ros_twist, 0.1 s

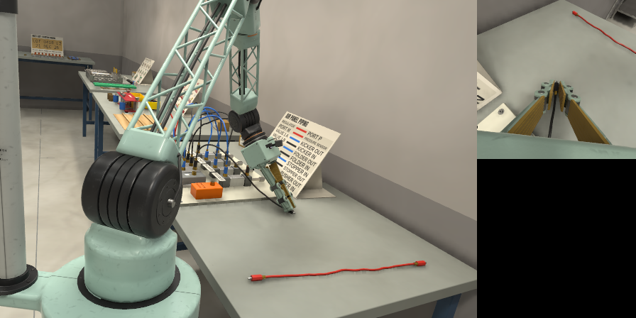R 596 -380 32, -30 -56 -77, -88 47 0, 13. Base. Camera -617 -176 534, 96 -1 -29, 3 -99 13

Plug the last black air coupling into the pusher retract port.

twist: {linear: {x: 0.004, y: 0.008, z: 0.057}, angular: {x: 0.00, y: 0.00, z: 0.00}}
gripper: {position: 0.000}
cmd_vel: {linear: {x: 0.000, y: 0.000}, angular: {z: 0.00}}
